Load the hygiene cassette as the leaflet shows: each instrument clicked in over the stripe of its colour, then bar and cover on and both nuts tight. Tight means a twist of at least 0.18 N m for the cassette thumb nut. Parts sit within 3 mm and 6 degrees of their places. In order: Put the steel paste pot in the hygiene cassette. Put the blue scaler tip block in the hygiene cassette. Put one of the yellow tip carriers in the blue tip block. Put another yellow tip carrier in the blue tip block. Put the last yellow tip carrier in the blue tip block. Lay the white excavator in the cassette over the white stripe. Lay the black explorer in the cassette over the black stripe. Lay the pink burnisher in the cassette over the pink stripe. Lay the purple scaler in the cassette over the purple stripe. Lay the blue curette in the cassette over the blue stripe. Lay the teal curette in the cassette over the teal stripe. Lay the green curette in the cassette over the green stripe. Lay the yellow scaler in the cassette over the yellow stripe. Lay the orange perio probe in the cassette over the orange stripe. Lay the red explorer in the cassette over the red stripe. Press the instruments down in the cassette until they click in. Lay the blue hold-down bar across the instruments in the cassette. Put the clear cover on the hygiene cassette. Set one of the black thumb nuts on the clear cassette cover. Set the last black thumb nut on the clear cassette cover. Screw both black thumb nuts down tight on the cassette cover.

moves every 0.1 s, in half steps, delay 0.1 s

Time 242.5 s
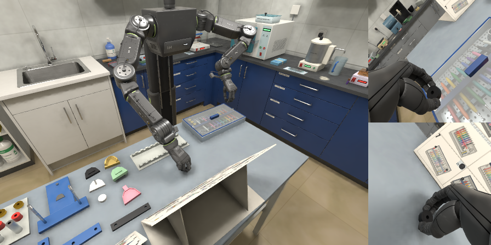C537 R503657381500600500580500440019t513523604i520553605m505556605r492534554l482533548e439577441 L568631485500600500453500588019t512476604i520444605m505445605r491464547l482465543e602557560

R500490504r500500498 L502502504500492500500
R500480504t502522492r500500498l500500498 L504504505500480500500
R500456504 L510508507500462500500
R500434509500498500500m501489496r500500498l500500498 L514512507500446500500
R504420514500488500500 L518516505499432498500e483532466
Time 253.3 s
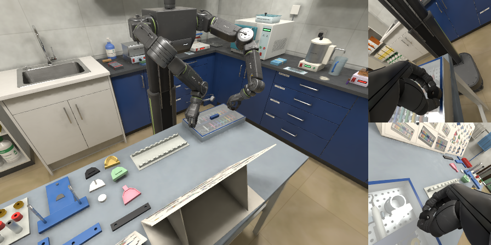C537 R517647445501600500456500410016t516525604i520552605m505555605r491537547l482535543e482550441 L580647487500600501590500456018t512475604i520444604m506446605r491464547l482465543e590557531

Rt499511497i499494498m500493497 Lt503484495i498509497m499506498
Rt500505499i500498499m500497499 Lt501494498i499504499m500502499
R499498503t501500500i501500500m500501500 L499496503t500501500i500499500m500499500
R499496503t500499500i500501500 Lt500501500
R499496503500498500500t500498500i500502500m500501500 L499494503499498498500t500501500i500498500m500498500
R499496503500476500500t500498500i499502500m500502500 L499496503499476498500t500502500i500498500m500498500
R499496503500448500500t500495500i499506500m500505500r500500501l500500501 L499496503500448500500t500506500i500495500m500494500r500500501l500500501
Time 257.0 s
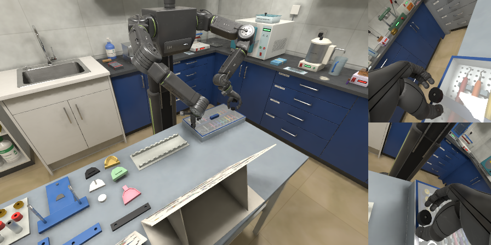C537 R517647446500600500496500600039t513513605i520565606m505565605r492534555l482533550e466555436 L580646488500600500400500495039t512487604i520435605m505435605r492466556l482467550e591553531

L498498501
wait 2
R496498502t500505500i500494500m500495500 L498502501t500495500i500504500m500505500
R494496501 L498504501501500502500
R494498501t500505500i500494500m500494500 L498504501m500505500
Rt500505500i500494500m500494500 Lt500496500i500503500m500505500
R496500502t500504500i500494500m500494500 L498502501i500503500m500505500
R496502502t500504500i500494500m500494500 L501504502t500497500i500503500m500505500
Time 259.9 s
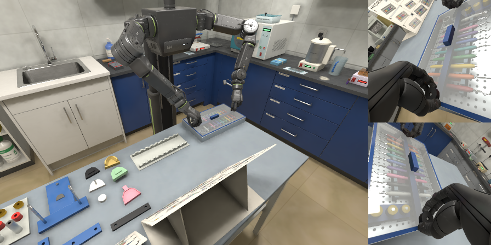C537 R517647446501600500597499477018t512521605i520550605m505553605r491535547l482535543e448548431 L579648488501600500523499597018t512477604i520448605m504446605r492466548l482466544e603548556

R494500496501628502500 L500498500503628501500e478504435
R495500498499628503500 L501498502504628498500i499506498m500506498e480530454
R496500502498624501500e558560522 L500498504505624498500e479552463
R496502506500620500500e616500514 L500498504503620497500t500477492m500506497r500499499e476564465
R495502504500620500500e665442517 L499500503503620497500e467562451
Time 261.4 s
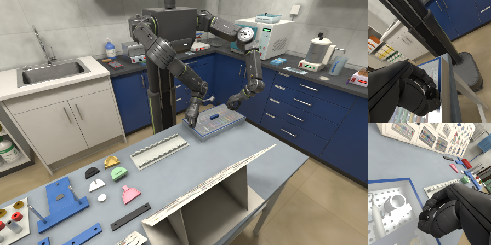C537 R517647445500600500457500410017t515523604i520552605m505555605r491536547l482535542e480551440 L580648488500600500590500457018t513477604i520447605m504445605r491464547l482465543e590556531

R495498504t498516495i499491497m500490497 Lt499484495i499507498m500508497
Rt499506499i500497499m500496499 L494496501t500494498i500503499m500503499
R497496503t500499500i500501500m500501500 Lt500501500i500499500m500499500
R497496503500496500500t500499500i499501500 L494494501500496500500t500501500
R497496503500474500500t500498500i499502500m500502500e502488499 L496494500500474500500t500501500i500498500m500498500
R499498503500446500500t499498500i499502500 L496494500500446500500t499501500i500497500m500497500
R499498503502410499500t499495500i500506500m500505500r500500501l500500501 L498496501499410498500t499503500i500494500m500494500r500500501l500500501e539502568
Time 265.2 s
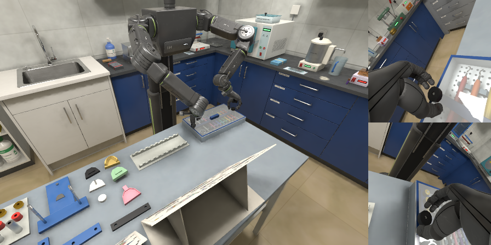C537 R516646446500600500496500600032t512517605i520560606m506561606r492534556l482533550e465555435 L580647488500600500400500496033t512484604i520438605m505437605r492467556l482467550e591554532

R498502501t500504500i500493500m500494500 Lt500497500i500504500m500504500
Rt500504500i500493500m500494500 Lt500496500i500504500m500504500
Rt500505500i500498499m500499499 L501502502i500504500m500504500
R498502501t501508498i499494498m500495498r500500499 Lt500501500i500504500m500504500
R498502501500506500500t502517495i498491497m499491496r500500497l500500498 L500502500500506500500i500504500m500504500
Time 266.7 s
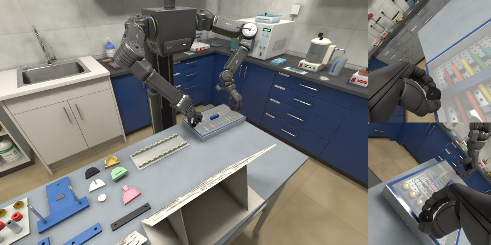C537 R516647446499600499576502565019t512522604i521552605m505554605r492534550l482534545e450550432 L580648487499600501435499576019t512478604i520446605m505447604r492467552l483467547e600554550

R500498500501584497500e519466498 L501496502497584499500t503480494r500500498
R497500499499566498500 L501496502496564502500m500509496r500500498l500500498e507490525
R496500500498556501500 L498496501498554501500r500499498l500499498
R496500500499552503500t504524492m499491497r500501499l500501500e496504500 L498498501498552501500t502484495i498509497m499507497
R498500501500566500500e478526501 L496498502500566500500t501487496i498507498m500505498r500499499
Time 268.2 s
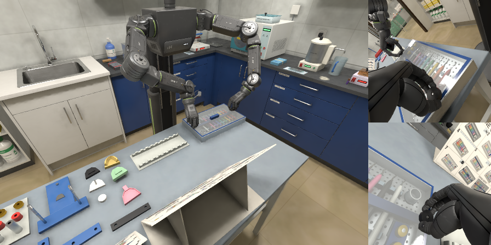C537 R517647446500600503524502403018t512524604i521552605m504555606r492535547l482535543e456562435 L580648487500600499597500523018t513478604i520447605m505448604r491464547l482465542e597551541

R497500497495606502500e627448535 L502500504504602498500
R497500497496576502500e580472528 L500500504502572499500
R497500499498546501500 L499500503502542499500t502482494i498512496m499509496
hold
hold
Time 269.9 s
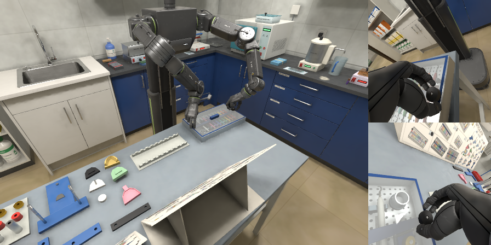C537 R517647445500600500483500402034t513515605i522562606m505563606r492535548l482534544e480549440 L580647487502600501598499482033t511484604i521438606m504438605r492465549l482466544e593557535

R498498505502358499500t500499500l500499504e362520456 L498496501498358501500m501498501r500500503l500501502
R495498504501354497500i499499500r500500503l500500503e341528463 L497496499498352501500t501501501r500499503
R495496502498352496500r500500502e340526475 L496496500496352502500i499500500r500500502l501500501
R494496501498368496500l500500501e363520487 L496494500497368503500r500500502
R495494498498392496500r500500502l501499502e397512495 L498494501497392503500
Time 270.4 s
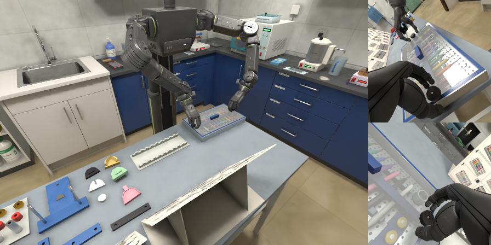C537 R517647446498600501569502428040t513513605i520565605m505565605r492534554l482534549e457551433 L580647487502600501573498568039t512487605i520435606m505435606r492465553l482467547e601551551

R497496497498414496500e428506499 L501496502497414503500r500500501l500500501
R497496499500428496500 L501498502496426502500r500501501l500500501e497472484
R498498501501426497500e483482497 L501498502497424499500l500500502e496484491
R498498501501406497500 L501498502499404498500e501510506
R499498503499382498500 L502500505502382499500e503544527
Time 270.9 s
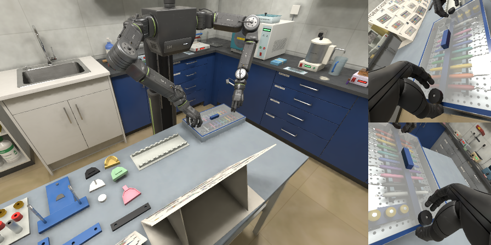C537 R517647446499600500598501478040t513513605i520565605m505565605r492534556l482532550e443552432 L580647486499600499522501598039t512487605i520435606m505435606r492466555l482467549e602543551

R500496500501364497500e584438498 L501502508503366501500e502578543
R497494499500356500500e587460503 L503502512504358500500e492606541
R495496498501354502500e571494508 L504500514504356500500e481604511
R491498500500354504500e555528511 L501498513503354501500e472582471
R488500497498358505500e545554513 L497498508502358499500e464560439
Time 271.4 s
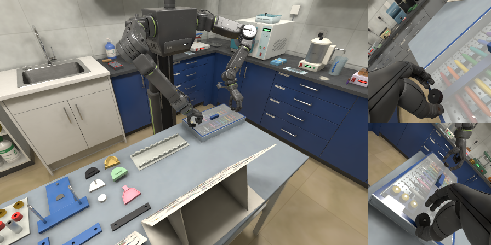C537 R518646446502600500578498563040t513513605i520565605m505565605r492534556l482532550e455543431 L581647487499600500437499578039t513487605i520435606m505435606r492466555l482467550e601556556

R489500494498364505500e545566517 L493498503500364500500e459504387
R490500493497378503500e546564519 L494498501501378497500e454460363
R494500496497398503500e546552521 L497494499500396496500e454436363
R497500499499430503500 L502492499499428494500
R498498501
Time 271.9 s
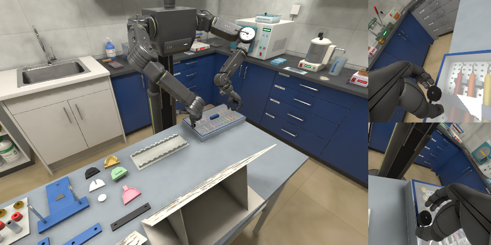C537 R516646445501600500501500600040t513513605i520565605m505565605r492534556l482532550e464555435 L580647488499600500400499502039t513487605i520435606m505435606r492466555l482467550e593556535

hold
hold
hold
hold
R501502502t500503500i500497500m500497500 L497500499t500496500i500503500m500504500
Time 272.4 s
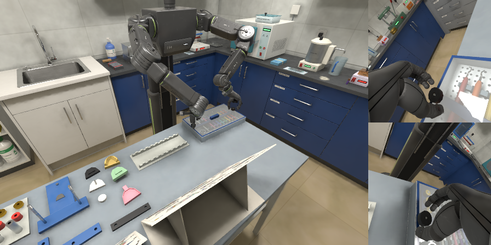C537 R516646446500600500494500600040t513513605i520565605m505565605r492534556l482532550e465555435 L580647488500600500400500495039t513487605i520435606m505435606r492466555l482467550e592554532

Rt500505500i500495500m500495500 L497502497t500494500i500505500m500506500
R499504503t500505500i500495500m500495500 Li500505500m500506500
R499504503t500505500i500495500m500495500 L498502501t500494500i500506500m500506500
Rt500505500i500495500m500495500 Lt500495500i500506500m500506500e498496495
R501502502t500505500i500495500m500495500 L499502503t500494500i500506500m500506500
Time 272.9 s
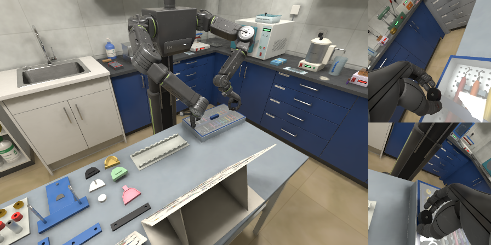C537 R516647446500600500494500600028t513519605i520559605m505559606r492534556l482532550e466556435 L580647487500600500400500495025t513480605i520442606m505442606r492466555l482467550e591555532

R501502502t500505500i500495500m500494500 Lt500499500i500506500m500506500
R499502503t499500500i500495500m500494500 L499504503t500498499i500502500m500502499
R499502503500506500500t500502499i500499499m500499499 L499504503500506500500t501489497i500504498m500506497l500500499
R499502503500514500500t500511497i499496499m500496498r500500499l500501499 L496502502500514500500t502480494i499508497m499509496r500500497l500500498
R498502501500534500500t501521494i499493498m500493497r500500497l500500498 L498502501500534500500t502475491i498511496m499512495l501500498
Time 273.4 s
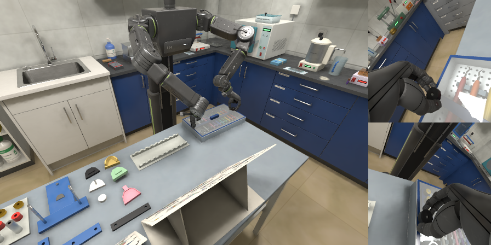C537 R516647446500600500495500600022t513520605i520554605m505554606r492534556l482532550e466556436 L580647487500600499400500496020t513478605i520446605m506445606r492466555l482467550e591554531

R499500503500556500500t502525492i498490497m500490496 L498500501500556500500t502477492l501500498
R499500503500584500500t502523492l501500498 L501500502500584500500r500500498l501499498
R502500504500606500500t503523492i498490496m499489495r500500498l501500498 L498500501501606502500t501478492r500500498e537498569
R501500502500622500500i499490497r500500498 L498500501501622502500r500500498l500500498e547514606
R503500501499628498500r499500498l500500498 L498500501500628500500e547530630
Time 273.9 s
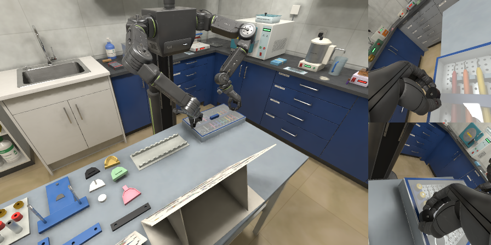C537 R516648446499600500541501591018t513523604i520553605m505554605r492534552l483533547e457555433 L580648487499600500409499541018t514477604i519446605m505446605r492466551l483466546e594552536

R503500501499632498500 L501500502497632499500r500500498l500500498
R503500503501630497500m500490496r500500498l500500498 L503500501497630499500
R503498503503618497500 L503500501497618499500
R503498501501602497500e525458498 L503500501497602499500t501478492i499510497r500499498l500499499
R502498499499590498500i498493498m500491497r500501498l500501499 L503500501498590501500
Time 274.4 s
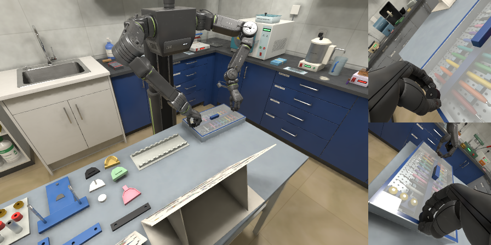C537 R517648446500600500595500531018t512521605i520551605m505553604r492534550l482533545e451546431 L580648487500600501469499595018t514477604i519447605m505446605r492466549l482466544e602552555

R501500497498594501500e489514500 L501500502498596501500
R502500499498608501500e469546503 L500500500498608501500
R500500500499620503500e448586510 L500500500500620500500
R499500498499626503500m500493497r499501499l500501499e447610519 L500500500500628500500
R497500497502630504500 L500500500500632500500t499476492i499507497m500509496r500499499l500499499e482506445
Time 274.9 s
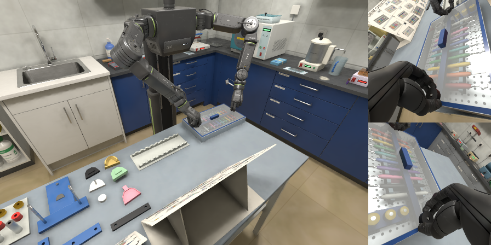C537 R517648446501600500592499462018t511520605i519550605m505552605r492535548l482534544e448549431 L579648487501600500537500593018t514478605i519448605m505447605r492465548l482465543e602546552

R497500497501632502500 L502500499500632500500e481532458
R497500499501630502500t506526491r500501499 L503500501502630499500e480556465
R499500503500626500500e594524515 L503500501504626498500e475570467
R497502503500624500500e654460512 L503502501503624497500
R498500501498626501500t505524492i499492497m500489496e685418518 L502502499501626497500
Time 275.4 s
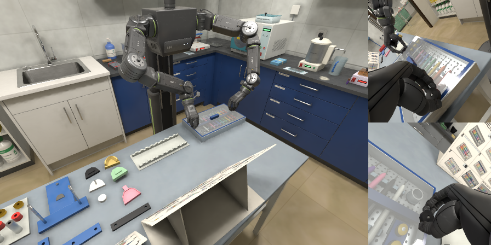C537 R517648446500600502531501405018t512523604i520552605m505554605r491536547l482535543e450565435 L579648487500600499595500531018t514478605i520448604m505448605r492464547l482464543e599551545

R497498497496620502500e673420530 L502500499502620499500
R498498496495608504500t504521493i498489496m499486495e632444536 L501500497502606499500
R498498496496584502500e588466531 L499500498502580499500
R499498498498552501500m499488496 L497500497502550499500t497478492i499510497m500512495e473516468
hold
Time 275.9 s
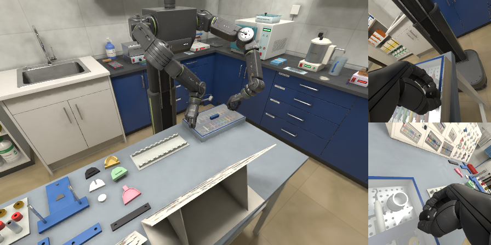C537 R517648445501600500462500408018t514523605i520553605m504554605r491536547l482535543e478553439 L580648488500600500593500462018t514476604i520446605m505445605r492464547l482464543e591557532

L497500497500510500500
Rt501520493i499492497m501492496
Rt501516495i499494498m501493497
hold
hold
hold
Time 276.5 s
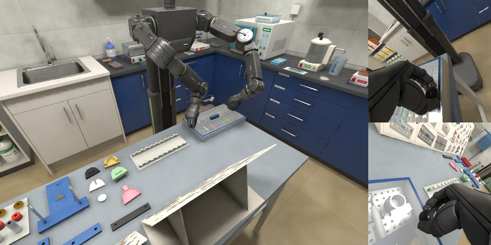C537 R517648445500600500455500411018t514523605i520553605m505554605r491536547l482535543e481552441 L580648488500600500590500455018t513476604i521447605m506445605r492464547l482464543e590558531

R497500499
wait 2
Rt500508498i500497499m500496499 Lt499489497i499505499m499506498
R499498498t500501500i500500501m500500501 L497498497t501500500i500500501m500501500
R499496498t500499500i500501500m500501500 Lt500501500i500499500m500499500
R499496498500496500500t500499500i500502500m500502500 L497496499500496500500t500501500i500499500m500499500
R500498500500474500500t500499499i500503499m500502499 L497496499500472500500t499502499i500498499m500498499
R498498501500446500500t500498500i500503500m500503500 L496496500499444498500t499502500i500497500m500498500
R499498503500410500500t500493500i500509500m500508500r500499503l500500501 L496496502499410498500t499508500i500491500m500492500r500500502l500501503
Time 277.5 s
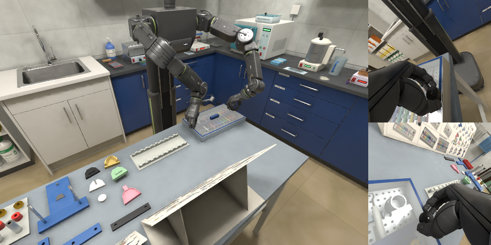C537 R517648445500600500461500408024t514520605i520556605m505557605r491536547l482535543e481551440 L580648487500600500592500461023t513479604i521444605m506442605r492464547l482464543e590558531

R498498505500382500500t499492500m500508500l500498505e447484473 L498496501497382499500i499489500r500501503
R498498505500364500500i500507500r500498506e407500463 L499496503498364501500i499493500r500502506
R497498508500356500500t499498500r500500503l500499502e368518458 L498496501498354501500i499498500l501501504
R496498506500354500500t500501500r500500503l501500501e348522463 L498496501499352503500r500500503l500501503
R495498504499354498500r500500502l501500501e342524474 L497496499497352503500i500501500r500500503l500500502
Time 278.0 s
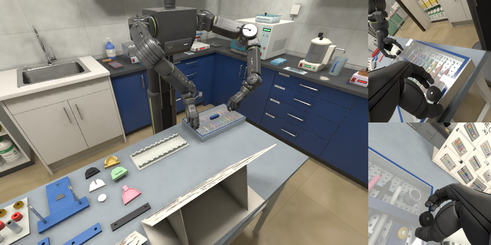C537 R518648445499600501539501408041t513512605i520565605m505565605r492535552l482533547e469549435 L580648487502600501592498539039t512486605i520434605m506435605r492466553l482466547e599554546

R494498501499358498500t500501500l501499502e360518486 L497496499497356503500r500500502l500500501
R493498499498362496500r500500502l500500501e386508494 L497494499495362504500l501501502e504438485
R493498499501362497500l500500501e430490496 L501494502496362502500e499456478
R496496500500360496500r500500501l500500501 L506496504497360499500e499492494
R500494500502362495500r500499501l500500501 L509502509504360498500r500500501e502536519
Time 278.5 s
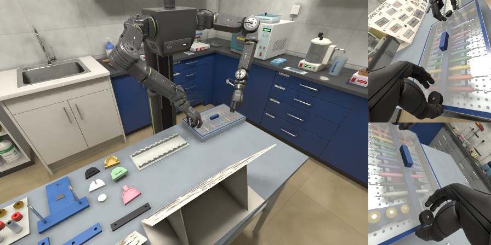C537 R517648446497600500597503478039t513513605i520565605m505565605r492535555l482533549e445552432 L579647485498600498522502598040t512488605i520435605m506435605r492466555l482467550e602544550

R502492499502366495500e581442499 L506504515505366498500e499574533
R499494498501370497500e583462505 L503504516506368499500t502498500e491596530
R493496499501366502500e571494508 L502502514504366500500e482592504
R489498500500360504500e558528512 L501500513504360500500e472576466
R490498498500354504500e550554515 L497498508502356499500e463552431
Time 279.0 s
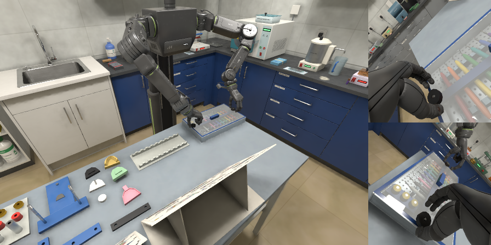C537 R518647446502600500578499563039t513513605i520565605m505565605r492534556l482533550e456544432 L581647486499600499436500577040t513487605i520435605m506435605r492466556l482467550e601555554

R489500496498360505500e546568519 L493498505502360499500e457504388
R490500493498376505500e542568521 L495498504501374497500e451468369
R493500494497404503500e541554519 L497496503501400497500e454452381
R496500495499440503500 L501494502502436495500
hold
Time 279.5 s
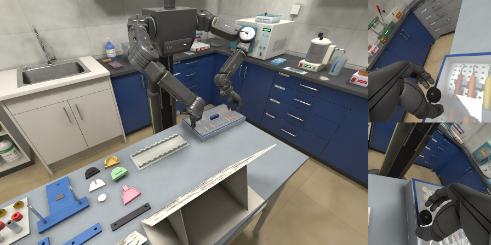C537 R517647445501600500505500600039t513513605i520565605m505565605r492534556l482533550e464554434 L580647487499600499400499505039t513487605i520435605m506435605r492466556l482467550e594557537

hold
hold
L498498501500498500500
R499498503
hold
Rt500505500i500496500m500495500 Lt500496500i500504500m500505500
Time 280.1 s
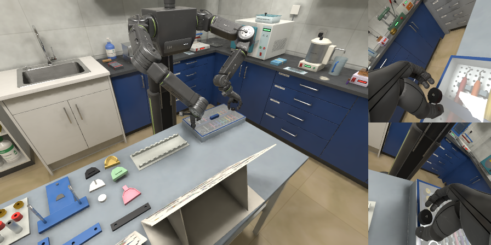C537 R516647445500600500497500600039t513513605i520565605m505565605r492534556l482533550e466555435 L580647487500600500400500495039t513487605i520435605m506435605r492466556l482467550e591554532

R498498505i500495500 Lt500495500i500505500
Rt500505500m500495500 L496500502t500495500i500505500m500506500
Rt500505500i500496500m500495500 Lt500496500i500505500m500506500
R499500503t500505500i500496500m500495500 L498502501t500496500i500505500m500506500
R498502501t500505500i500496500m500495500 L499502503t500496500i500505500m500506500
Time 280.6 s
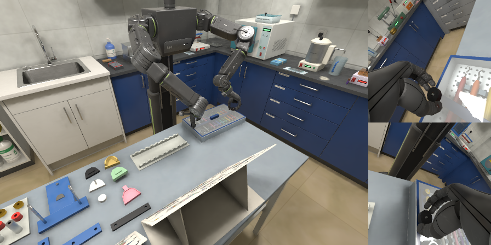C537 R516647446500600500497500600025t513520605i520559605m505557605r492534556l482533550e465555435 L580647487500600500400500495025t513480605i520442605m506443606r492466556l482467550e591555532

R498502501500498500500t499500500i500496500m500495500 L499502503t500495500i500505500m500506500
R499502503i500496501m500499500 L499502503t499500500i500505500m500500499
R499502503500502500500i500496500 L499504503500502500500t500497499i499501500m499503499
R498502501500508500500 L499504503500508500500t500488497i499504498m499507497r500500498l500500499
R498502501500520500500t501510498m500495498r500500499 L498502501500520500500t502480494i498508497m499511496l500500498
